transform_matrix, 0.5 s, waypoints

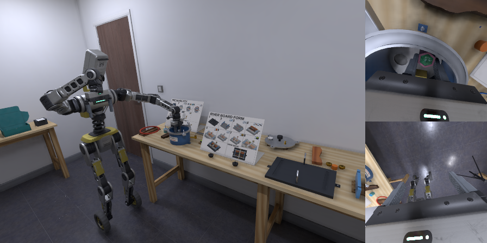R 499 -199 437, 0 0 -100, 0 -100 0, 110. L 457 451 59, 0 0 -100, 2 100 0, 37. Base. Camera 1510 -685 699, -62 71 -33, 77 63 -9
right matrix: 1.000 0.000 0.000 0.499 0.000 -1.000 -0.001 -0.199 0.000 0.001 -1.000 0.437; gripper: 0.110
left matrix: -1.000 0.023 -0.005 0.457 0.023 1.000 0.001 0.451 0.005 0.001 -1.000 0.059; gripper: 0.037
base: 0.000 0.000 0.000

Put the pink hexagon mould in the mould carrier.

right matrix: 1.000 0.000 0.000 0.499 0.000 -1.000 0.000 -0.199 0.000 0.000 -1.000 0.437
left matrix: -1.000 0.031 -0.005 0.458 0.031 1.000 0.001 0.452 0.005 0.001 -1.000 0.055; gripper: 0.027
